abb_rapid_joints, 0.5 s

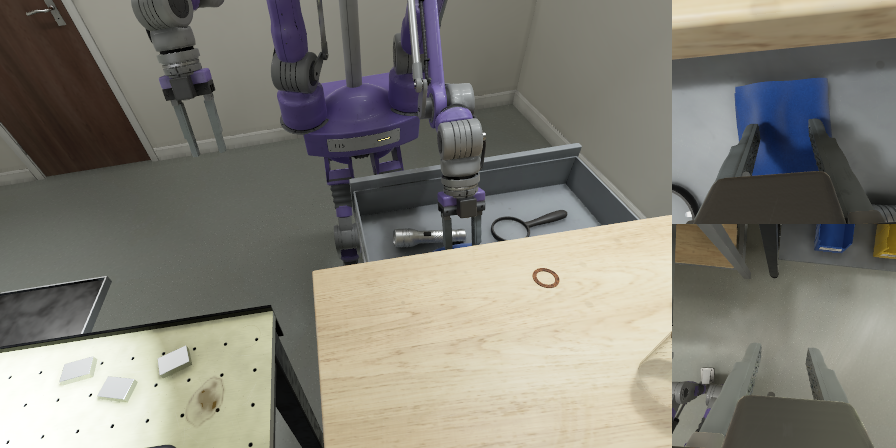R joints 25 -3 87 10 69 -27, 417 -345 309, 26 0 -97, 0 -100 0, 40. L joints -6 29 123 -4 59 7, 575 124 63, 39 0 -92, 0 -100 0, 44. Torso joints 272. Camera 1061 -115 682, -71 -1 -70, 10 99 -12
T_ROB_R: MoveAbsJ [24.9,-2.7,86.9,10.4,68.7,-27.0], vmax, fine, tool0;
T_ROB_R: g_MoveTo 40.3;
T_ROB_L: MoveAbsJ [-5.7,29.0,123.5,-3.5,59.0,6.7], vmax, fine, tool0;
T_ROB_L: g_MoveTo 43.6;
Set_torso [271.9];

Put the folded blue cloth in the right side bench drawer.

T_ROB_L: MoveAbsJ [-7.7,28.9,123.0,-4.7,59.7,9.1], vmax, fine, tool0;
